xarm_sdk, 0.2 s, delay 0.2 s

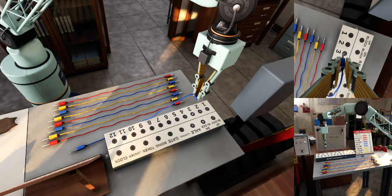R 744 -696 210, 0 -6 -100, 18 -98 6, 13. Base. Camera 361 -997 700, 27 56 -79, 93 -38 5
arm.set_servo_cartesian([743.9, -696.2, 210.0, 176.8, 0.7, 10.2])
arm.set_gripper_position(62)
base.move(0.0, 0.0, 0.0)

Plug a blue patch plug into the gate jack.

arm.set_servo_cartesian([716.2, -719.9, 215.2, 178.3, 19.5, 13.4])
arm.set_gripper_position(0)
base.move(-0.1, 0.0, 0.0)
